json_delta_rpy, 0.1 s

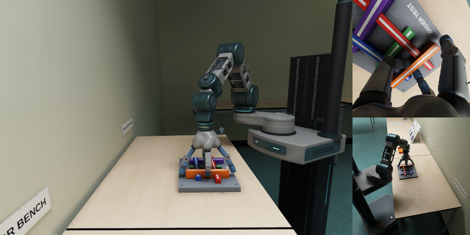R 489 50 51, -2 4 -100, 45 89 3, 14, tips 0 -17 157, 97 0 156, 0 17 157, -97 0 156. Base. Camera 896 685 409, -40 -89 -20, -91 41 -3

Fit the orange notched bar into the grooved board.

{"arm": {"position": {"x": 0.1, "y": 0.0, "z": -1.2}, "grip": 0.00}}
